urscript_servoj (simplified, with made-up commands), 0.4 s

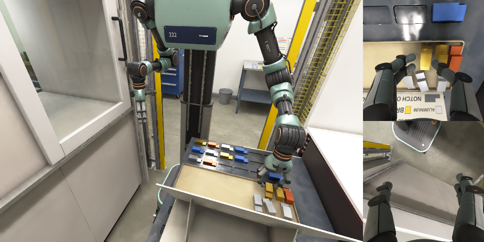R joints -40 -8 137 -6 -96 -37, 206 -222 193, 0 0 -100, 85 52 0, 126, tips 0 -75 146, 12 74 147, -12 74 147. L joints -12 31 86 31 -74 -94, 339 428 64, 0 0 -100, 4 100 0, 32, tips 0 25 145, 12 -24 146, -12 -24 147. Torso joints 923. Base. Camera 888 231 620, -82 -27 -51, -33 94 2
right: servoj([-0.6967, -0.1396, 2.3834, -0.1092, -1.6764, -0.6542])
right: rq_move(0)
right: set_thumb([0.000, -0.075, 0.146])
right: set_index([0.012, 0.074, 0.147])
right: set_middle([-0.012, 0.074, 0.147])
left: servoj([-0.2122, 0.5343, 1.4985, 0.5440, -1.2915, -1.6456])
left: rq_move(191)
left: set_thumb([0.000, 0.025, 0.145])
left: set_index([0.012, -0.024, 0.146])
left: set_middle([-0.012, -0.024, 0.147])
set_torso([0.923])
set_base([0.000, 0.000, 0.0000])

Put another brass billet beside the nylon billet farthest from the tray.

left: servoj([-0.1981, 0.5107, 1.4676, 0.5221, -1.2864, -1.6680])
left: set_middle([-0.012, -0.023, 0.147])
set_base([0.000, 0.000, -0.0001])
